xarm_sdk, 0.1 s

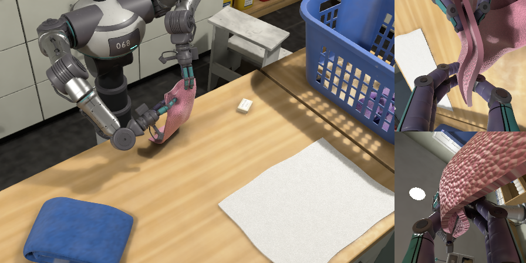R 418 -39 166, -3 96 29, -76 17 -63, 3, tips 0 -8 98, 8 7 98, -8 5 98. L 422 11 200, 44 -12 -89, -82 33 -46, 2, tips 0 9 97, 8 -4 97, -8 -3 97. Camera 1234 -649 1076, -53 46 -71, 61 79 5
right.set_servo_cartesian([418.1, -38.6, 165.9, -65.5, 46.2, 20.0])
right.set_gripper_position(28)
right.move_thumb(0.0, -8.0, 98.0)
right.move_index(7.6, 7.1, 98.1)
right.move_middle(-7.6, 5.1, 98.0)
left.set_servo_cartesian([421.6, 11.1, 200.3, -152.7, 2.5, -110.7])
left.set_gripper_position(19)
left.move_thumb(0.0, 9.5, 97.1)
left.move_index(7.6, -4.3, 96.7)
left.move_middle(-7.6, -3.0, 97.2)

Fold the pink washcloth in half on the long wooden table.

right.set_servo_cartesian([398.4, -30.6, 194.4, -65.8, 47.8, 20.8])
right.set_gripper_position(0)
right.move_thumb(0.0, 16.2, 83.3)
right.move_index(7.6, -11.7, 88.2)
right.move_middle(-7.6, -13.6, 87.9)
left.set_servo_cartesian([401.1, 21.2, 226.9, -154.7, 1.8, -110.7])
left.set_gripper_position(0)
left.move_thumb(0.0, -12.8, 83.8)
left.move_index(7.6, 11.9, 87.8)
left.move_middle(-7.6, 13.3, 88.0)
